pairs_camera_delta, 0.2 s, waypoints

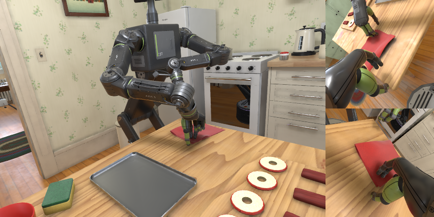R 109 119 779, 9 97 24, 41 -26 88, 47, tips 15 16 125, 24 77 125, 6 78 125, -10 40 66, -22 39 59. L 86 0 997, 9 92 39, -27 -35 90, 47, tips 15 -16 124, 24 -78 125, 6 -78 125, -10 -40 66, -21 -39 60. Camera 383, -10 -95 -31

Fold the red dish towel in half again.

R: position x=-23 y=+0 z=+11 rotation rx=+1.0 ry=+8.0 rz=+2.6 grip=+1 thumb thumb_x=+0 thumb_y=+0 thumb_z=+0 index index_x=+0 index_y=+1 index_z=+0 middle middle_x=+0 middle_y=+0 middle_z=+0 ring ring_x=+0 ring_y=+0 ring_z=+0 little little_x=+0 little_y=+0 little_z=+0 | L: position x=+0 y=+0 z=+0 thumb thumb_x=+0 thumb_y=+0 thumb_z=+0 index index_x=+1 index_y=+0 index_z=+0 middle middle_x=+0 middle_y=+0 middle_z=+0 ring ring_x=+0 ring_y=+0 ring_z=+0 little little_x=+0 little_y=+0 little_z=+0
